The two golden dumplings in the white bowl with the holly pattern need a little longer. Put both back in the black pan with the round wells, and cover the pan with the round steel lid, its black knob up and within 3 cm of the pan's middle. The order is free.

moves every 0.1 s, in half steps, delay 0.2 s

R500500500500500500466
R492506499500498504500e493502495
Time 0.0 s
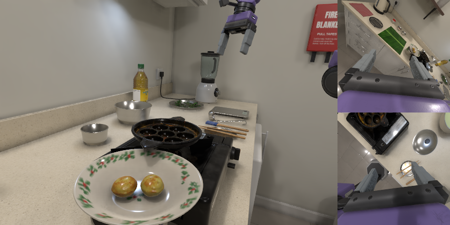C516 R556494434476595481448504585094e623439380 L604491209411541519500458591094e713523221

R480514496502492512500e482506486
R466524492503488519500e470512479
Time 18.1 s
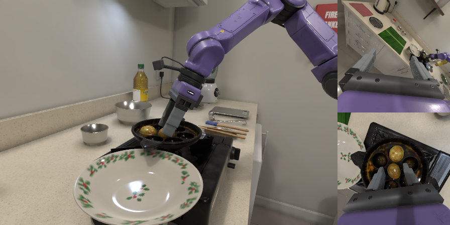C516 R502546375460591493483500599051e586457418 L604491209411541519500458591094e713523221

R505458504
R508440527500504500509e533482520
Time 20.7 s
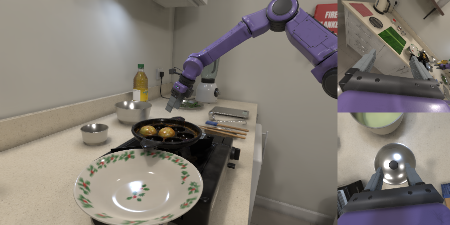C516 R508556469464591521550500586060e595460436 L604491209411541519500458591094e713523221

R490540504
R486560507
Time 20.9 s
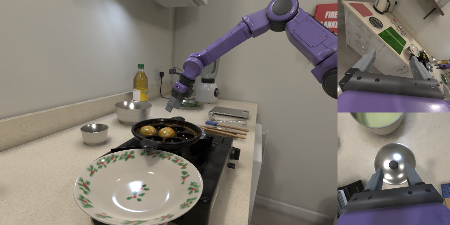C516 R508557470464591521550500586060e595460436 L604491209411541519500458591094e713523221

R483564508
R485558509
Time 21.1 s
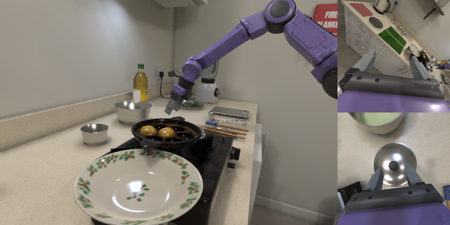C516 R507562470464591521550500587060e592463437 L605491209411541519500458591094e713523221

R489548506
R494530504e483520499
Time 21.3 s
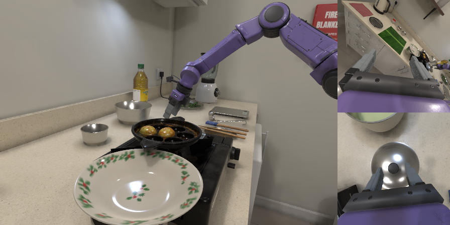C516 R506567471464591521550500587060e589467438 L604491209411541519500458591094e713523221

R496516500499500502460
R498504499499500502460
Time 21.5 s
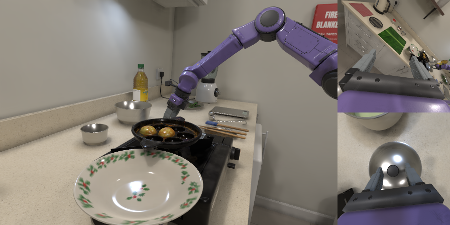C516 R505571471464591521550500586060e588469439 L604491209411541519500458591094e713523221

R500500500500500500460
R502498501500500500467
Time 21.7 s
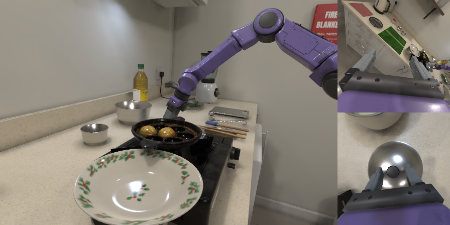C516 R504572471463591521550500586033e587470439 L604491209411541519500458591094e713523221

R500492500
R500470496
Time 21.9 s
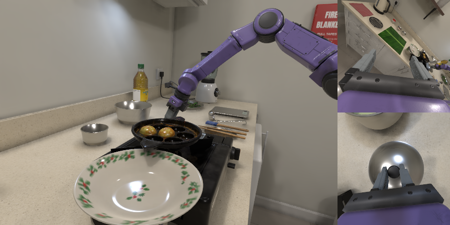C516 R505572471464591521550500586032e587470438 L604491209411541519500458591094e713523221

R500444489
R500416474
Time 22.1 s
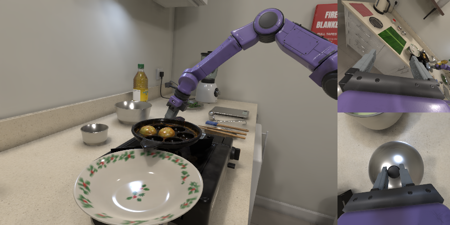C516 R505570471464591521550500586032e588469438 L604491209411541519500458591094e713523221

R502400460
R500404454
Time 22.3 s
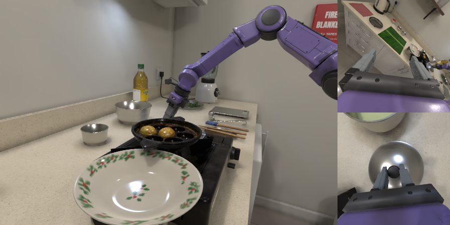C516 R504564470463591521550500587032e590465437 L604491209411541519500458591094e713523221

R500420459e521456466
R498452473
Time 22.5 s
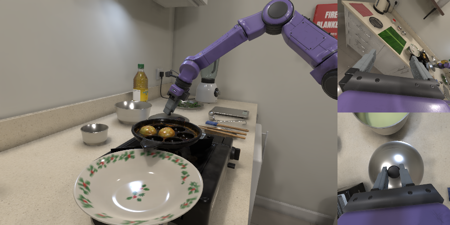C516 R505555466463591521550500586032e593460434 L604491209411541519500458591094e713523221

R499476487
hold
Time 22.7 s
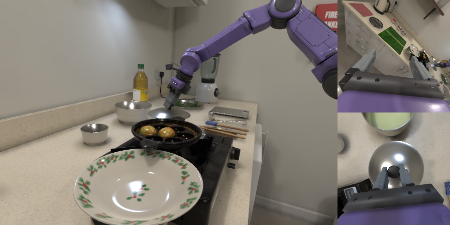C516 R504549462463591521550500586032e595457431 L605491209411541519500458591094e713523221

hold
hold
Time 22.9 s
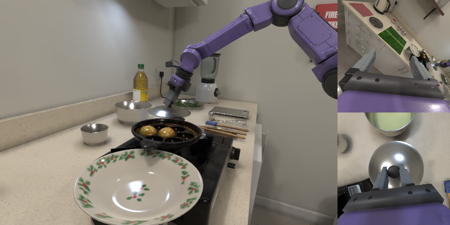C516 R504548462464591521550500586032e595457431 L604491209411541519500458591094e713523221

R501468492500494500500
R500436480500486500500
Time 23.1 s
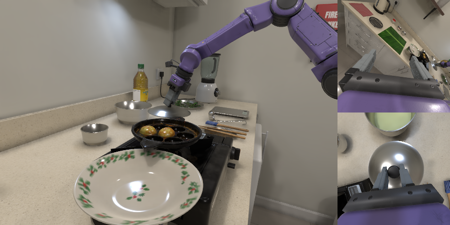C516 R504548462464591521550500586032e595457431 L604491209411541519500458591094e713523221

R498406458500478500500
R500400435500474500500e539464480
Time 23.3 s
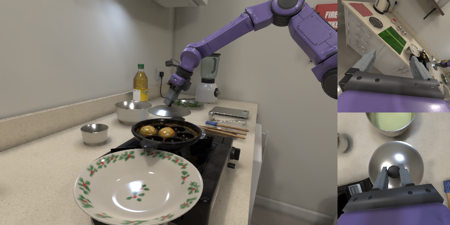C516 R504544461463591520547500588032e597455431 L604491209411541519500458591094e713523221

R498412408500472500500e530460456
R496432387500472500500e520460443
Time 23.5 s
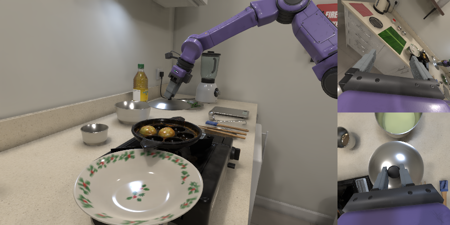C516 R504535456461591517540500591032e601452431 L604490209411541519500458591094e713523221

R496460372500472500500e515470445
R497480364500470500500e508478456
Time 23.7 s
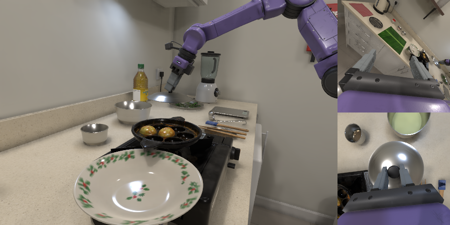C516 R504528447460591514532500595032e603449426 L605491209411541519500458591094e713523221

R498494362498470499500e503486462
R498498362498470499500
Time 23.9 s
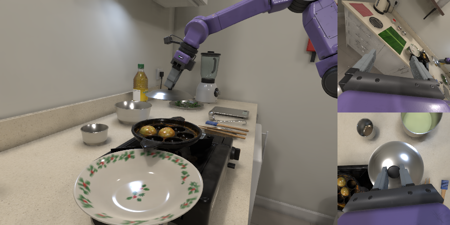C516 R503526435459591510524500597032e604446421 L604491209411541519500458591094e713523221

R498500362500472500500
R498502362500472500500
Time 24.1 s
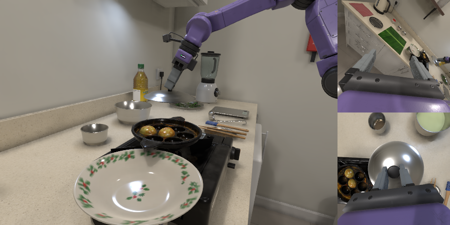C516 R503526423459591506515500599032e604445418 L604491209411541519500458591094e713523221

R496502361500472500500
R498502362498470499500e481504483
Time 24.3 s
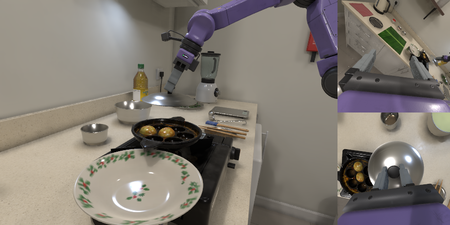C516 R503526410458591503506500600032e604444415 L604491209411541519500458591094e713523221

R498502362498470499500e478506484
R498504367497472501500e473512491
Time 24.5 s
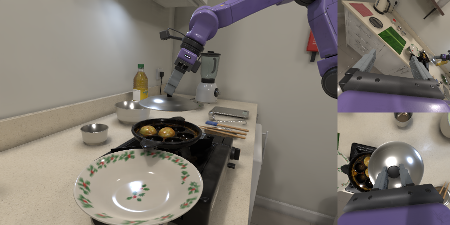C516 R503526398458591500497499600032e602445412 L604491209411541519500458591094e713523221

R498522388499480502500e468514482
R497540414497488501500e466514477
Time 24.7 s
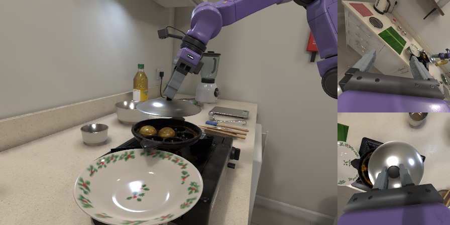C516 R502527386459591495488500599032e600445411 L604491209411541519500458591094e713523221

R500548450e473510478
R500542478e479508487
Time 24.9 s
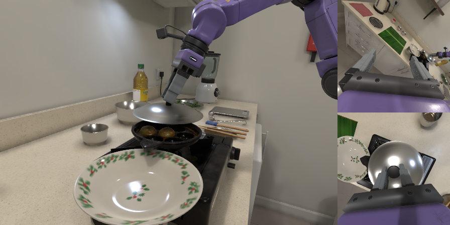C516 R502530377459591494484500599032e597447409 L604491209411541519500458591094e713523221

R502528496500500500500e489506495
R501516503
